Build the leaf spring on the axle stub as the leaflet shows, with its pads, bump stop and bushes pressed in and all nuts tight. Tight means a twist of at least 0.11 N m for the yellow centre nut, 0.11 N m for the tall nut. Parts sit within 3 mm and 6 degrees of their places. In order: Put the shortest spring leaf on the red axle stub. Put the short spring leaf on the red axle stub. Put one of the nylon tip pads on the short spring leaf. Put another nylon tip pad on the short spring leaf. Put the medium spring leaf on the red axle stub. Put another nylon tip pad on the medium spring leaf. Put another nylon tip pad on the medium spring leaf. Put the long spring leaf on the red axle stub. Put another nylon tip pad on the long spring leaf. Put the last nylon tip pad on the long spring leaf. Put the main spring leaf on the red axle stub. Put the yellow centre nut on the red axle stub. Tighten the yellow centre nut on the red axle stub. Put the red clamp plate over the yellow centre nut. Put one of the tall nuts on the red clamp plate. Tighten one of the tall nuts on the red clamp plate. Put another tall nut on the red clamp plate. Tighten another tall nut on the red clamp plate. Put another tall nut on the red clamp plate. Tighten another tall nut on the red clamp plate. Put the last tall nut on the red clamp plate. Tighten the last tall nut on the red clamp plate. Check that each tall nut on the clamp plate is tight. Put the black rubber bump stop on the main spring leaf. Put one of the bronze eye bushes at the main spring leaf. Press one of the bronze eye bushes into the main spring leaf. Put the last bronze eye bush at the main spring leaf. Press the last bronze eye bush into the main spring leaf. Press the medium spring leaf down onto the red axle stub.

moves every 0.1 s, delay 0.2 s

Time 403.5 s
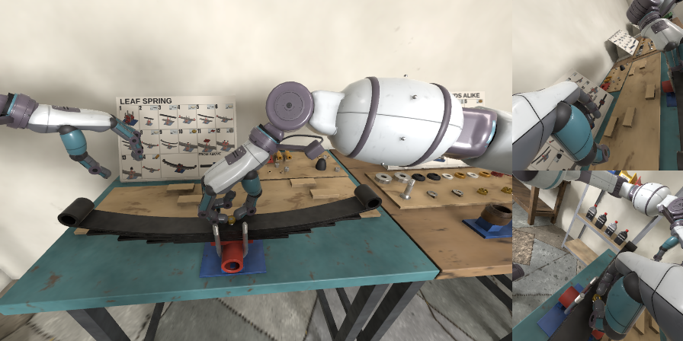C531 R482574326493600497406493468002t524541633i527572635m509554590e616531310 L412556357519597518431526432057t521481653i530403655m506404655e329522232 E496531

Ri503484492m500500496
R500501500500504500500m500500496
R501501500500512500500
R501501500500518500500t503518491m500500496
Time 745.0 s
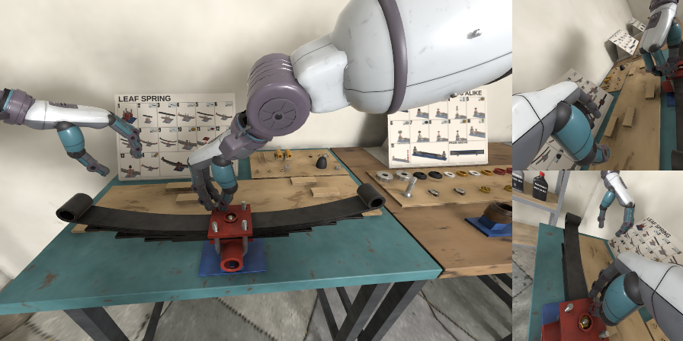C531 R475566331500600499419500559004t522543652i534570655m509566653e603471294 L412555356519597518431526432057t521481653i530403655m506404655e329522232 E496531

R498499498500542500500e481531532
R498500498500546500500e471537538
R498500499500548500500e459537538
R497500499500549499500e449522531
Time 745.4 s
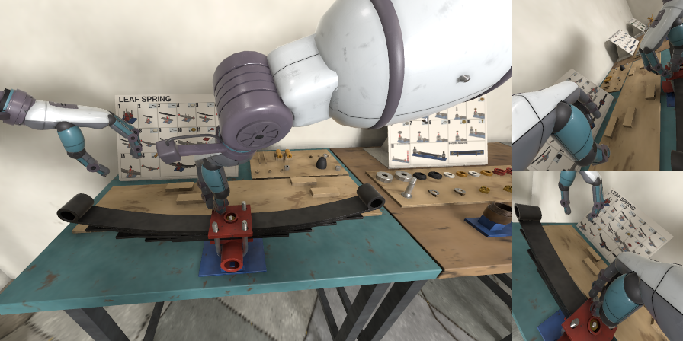C531 R475567331500600500459500591004t522543652i535570654m509566653e599481303 L412555356519597518431526432057t521481653i530403655m506404655e328522232 E496531

R497500499499551499500
R497499499500551499500e442492512
R498499500500551499500
R498499500500551499500e450486502
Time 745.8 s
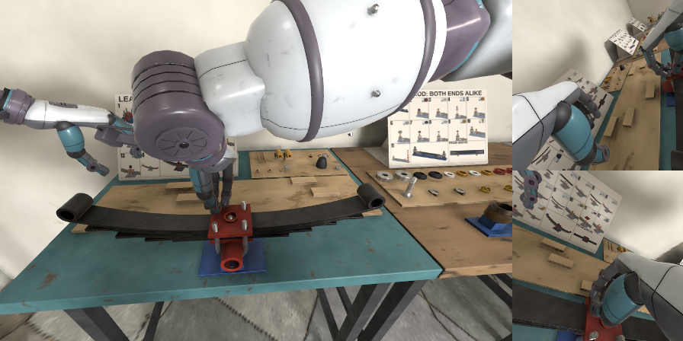C531 R475566330499600500529501596004t522543652i535569654m509566653e580489315 L412554356518597518431526432057t521481653i530403655m506404655e329522232 E496531

R498499500500549499500e455478496
R498499500500533499500
hold
R500499501500502500500
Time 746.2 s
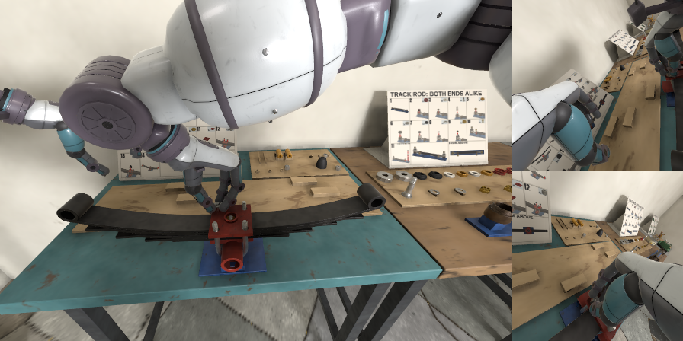C531 R475567330499600500586501552004t522543652i535569654m509566653e561484316 L412555356519597518431526432057t521481653i530403655m506404655e329522232 E496531

hold
Rt501519494i496486495m499493497
Rt500508498i498495498m500497499
R500499500500500500500t500499500i500500499m500501500
Ri500501500
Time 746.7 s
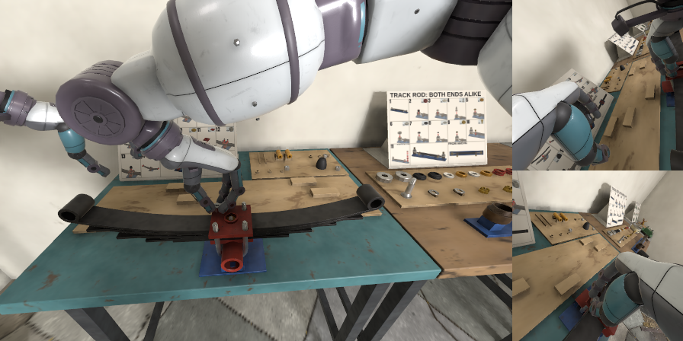C531 R475567330500600500591500541004t522543652i535570655m509566653e558484316 L412555356519597518431526432057t521481653i530403655m506404655e329522232 E496531

Rm500501500
Rt500500499i500501500m500501500
Rt500498500i500502500m500503500
Rt500493500i500507499m500510500
Rt500493501i500508499m501513500
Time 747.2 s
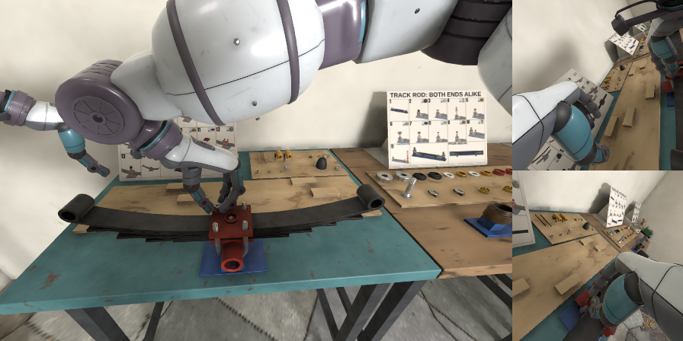C531 R475567330500600500591500541008t522541652i535573655m509568653e558483316 L412555356519596518431526432057t521481653i530403655m506404655e329522232 E496531

Rt500496501i499506500m500510501
Rt500500501i499502501m500503501
hold
R500500500500498500500t500502500i499499500
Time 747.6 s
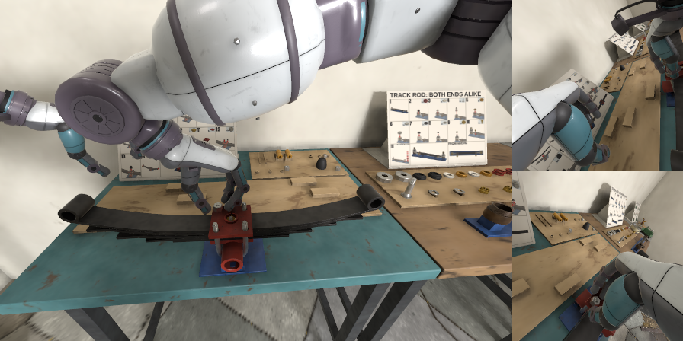C531 R475567330500600500591500541025t521535653i535580654m509580654e558483316 L412555356519597518431526432057t521481653i530403655m506404655e329522232 E496531

R500499500500480500500e512497496
R500498500500459500500
R501497500500447500500e543501494
R501498500500445501500
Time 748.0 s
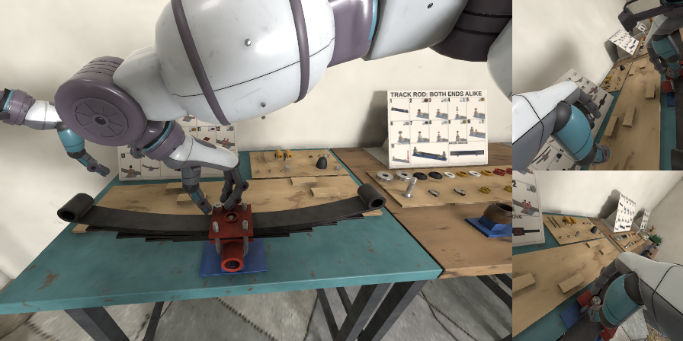C531 R475566330500600500582500558022t522537653i533579655m509579654e560482315 L412554356519597518431526432057t521481653i530403655m506404655e329522232 E496531

R501500500500444501500e560512492
R501501500500444501500
R501499500500446502500e565525489
R502500499500448502500
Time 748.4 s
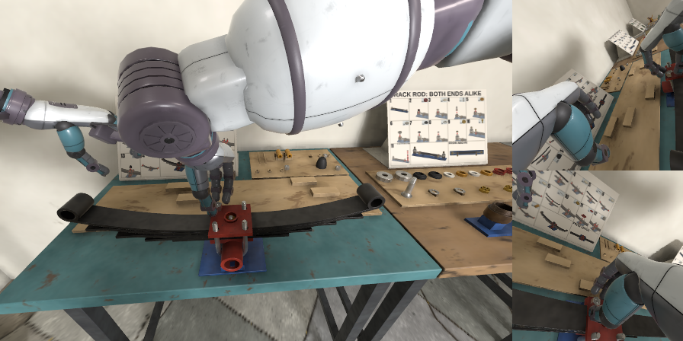C531 R475566330501600499515500599022t521537653i533579655m509579654e579485313 L412554356519596518431526432057t521481653i530403655m506404655e329522232 E496531

R502499499500452502500e552530488
R501500500500456502500
R500499501499459502500e533527492
R500501501499461502500
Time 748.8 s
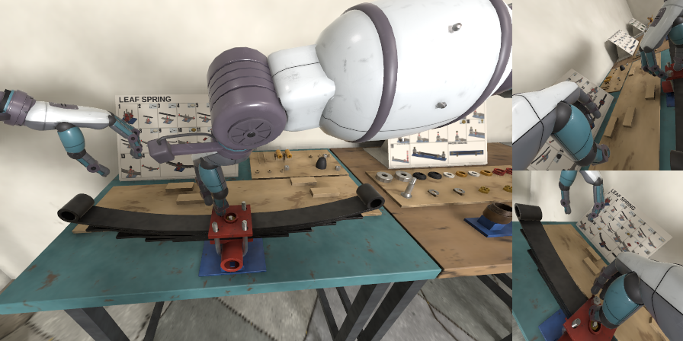C531 R475566330502600500446501584021t522537653i533579655m509579654e602496309 L412555356519596518431526432057t521481653i530403655m506404655e328522232 E496531

R500500501499462502500
R500501500499462501500e509524502
R500501501499463501500
R499501501499463501500
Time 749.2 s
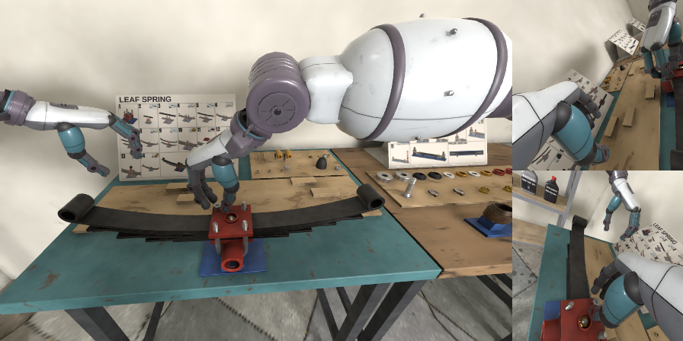C531 R475566330501600500409501542021t522538653i533579655m509579654e612506307 L412555356519596519431526432057t521481653i530403655m506404655e329522232 E496531

R499499501499463501500
R500500500499460500500e482528517
R500501500499457499500
R499501500499453499500e465523522
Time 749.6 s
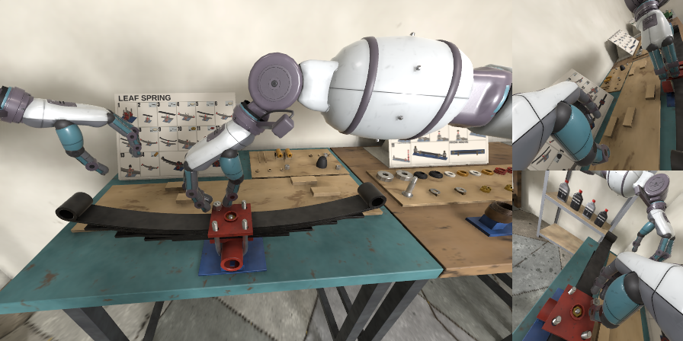C531 R475565330500600501401500489021t522537653i533579655m509579654e611517311 L412554356519597518431526432057t521481653i530403655m506404655e329522232 E496531

R498501500499449499500
R498500500499446499500e447514524
R498501500499444498500e442508522
R498500499499444498500e441504519
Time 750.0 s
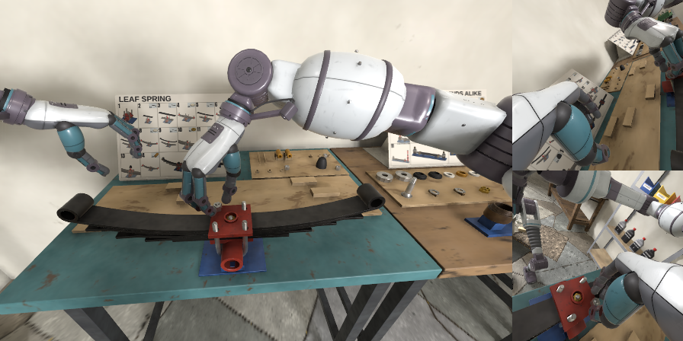C531 R475566330499600501431500428021t522537653i533579655m509579654e598528319 L412554356518597518431526432057t521481653i530403655m506404655e329522232 E496531

R498500499500444498500e443499515
R499501499500444498500e450475508
R499500499501444498500e456446500 Le500498499
R501500499501444498500e460430493
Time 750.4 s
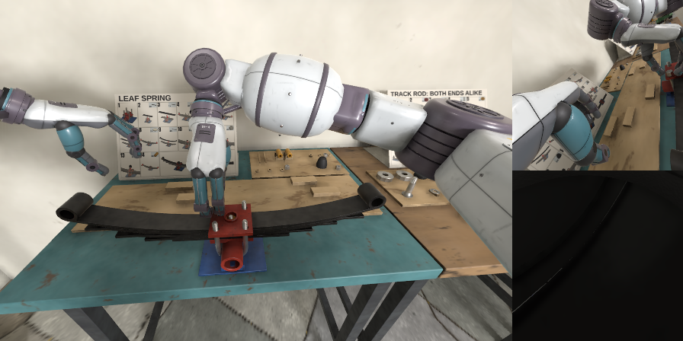C531 R475566330498600500504500400021t522537653i533579654m509579654e576530327 L412554356519597518431526432057t521481653i530403655m506404655e329522232 E496531

R501501498501445498500e465436489
R501500499501457498500e475452489
R500500500501478498500
hold
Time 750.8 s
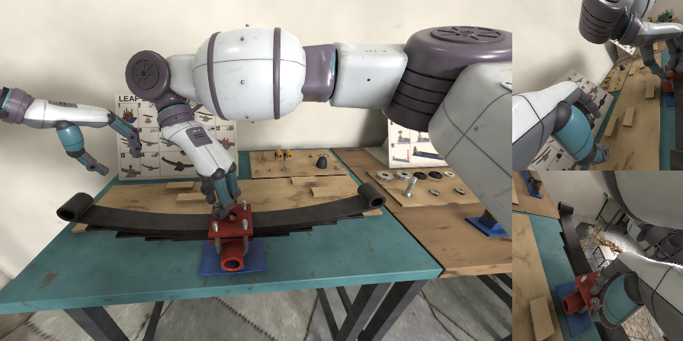C531 R475566330499600500574501433021t522537653i533579654m509579654e560507325 L412554356519596518431526432057t521481653i530403655m506404655e329522232 E496531

R501500501500499500500
R500500500500500500500
hold
hold
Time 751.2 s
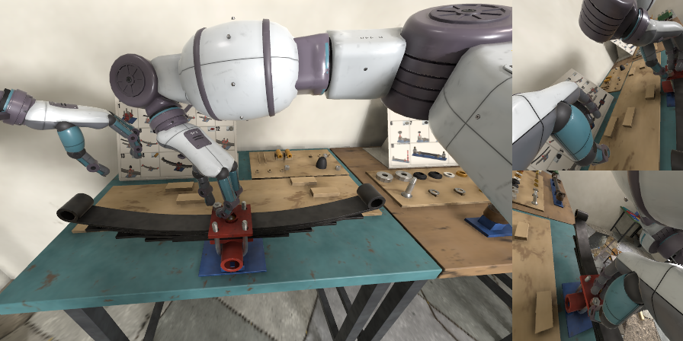C531 R475566330500600500581500442021t522537653i533579654m509579654e557502324 L412555356519597518431526432057t521481653i530403655m506404655e329522232 E496531

hold
hold
R500500500
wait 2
Rt500502500i500497500m500497500
Rt500503500i500495500m500495500
Rt500503500
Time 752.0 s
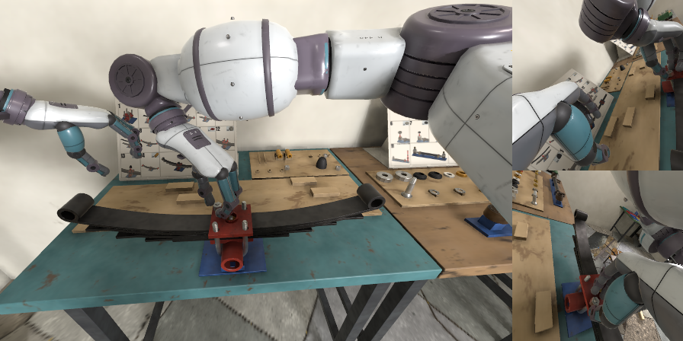C531 R475566330500600500581500442021t522537653i533579655m509579654e557502324 L412554356519597518431526432057t521481653i530403655m506404655e329522232 E496531

Rt500503500i500495500m500495500
Rt500499500i500495500m500495500
Ri500495500m500495500
Ri500500499m500495500
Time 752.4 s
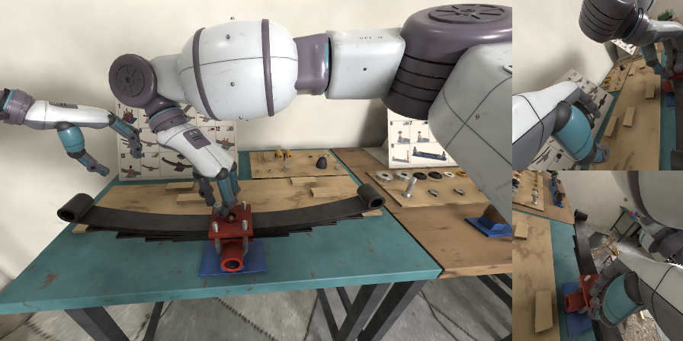C531 R475566330500600500581500442013t522540653i533574655m509573654e557502324 L412554356519597518431526432057t521481653i530403655m506404655e329522232 E496531

Ri500501499m500495500
Rm500495500
Rt500508498i499494499m500498498
R500500500500510500500t501514496i499491498m500496497e503497499
